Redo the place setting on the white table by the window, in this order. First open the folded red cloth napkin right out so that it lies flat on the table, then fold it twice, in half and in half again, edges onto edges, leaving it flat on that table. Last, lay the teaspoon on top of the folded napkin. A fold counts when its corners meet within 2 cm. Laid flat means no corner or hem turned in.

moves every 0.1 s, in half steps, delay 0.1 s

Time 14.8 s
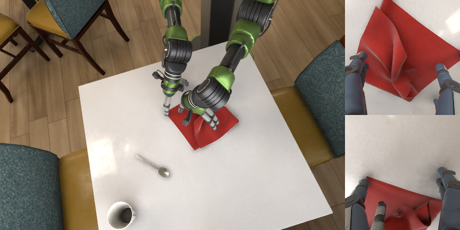C567 R476717357502600504549496587126t500425645i512574647m488574647e474662457 L495714333508600496412508547126t500575645i512426647m488426647e547659403

L506522501498500500500
L526508501497500496500
L546498500495500493500
L563498498495500493500
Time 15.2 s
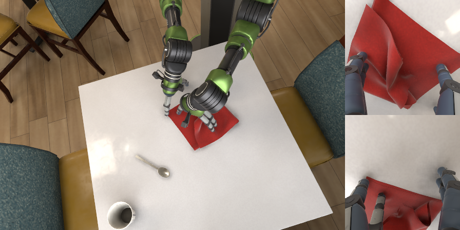C567 R477717357503600504549496587126t500425645i512574647m488574647e474662457 L498716333509599495412510547126t500577644i512426647m488426647e548660404

Rt500504502 L581498497497500494500
L589498496497500494500
L585498497497500494500t500497502
Rt500504502 L571496497497500494500t500496502
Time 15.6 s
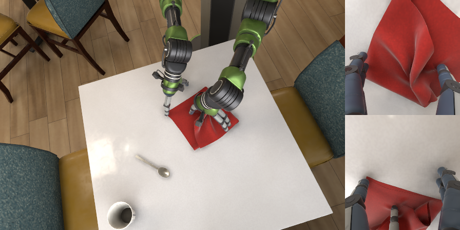C567 R477717357503600504549496587126t500424645i512574647m488574647e474662457 L512716332511599493413513547126t500578644i512426647m488426647e554663408

L548480500
L522464501t500495503
L490456499t500498501
L458460498502500500500t500501500
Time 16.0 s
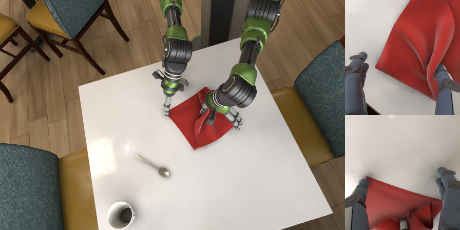C567 R477717357502600504549496587126t500425646i512574647m488574647e474662457 L517711332513599492413515547126t500573647i512426647m488426647e555663409

L422472496504500503500t500502499
L394486494503500506500
Rt500505502 L380506490505500509500
L386522489507500511500
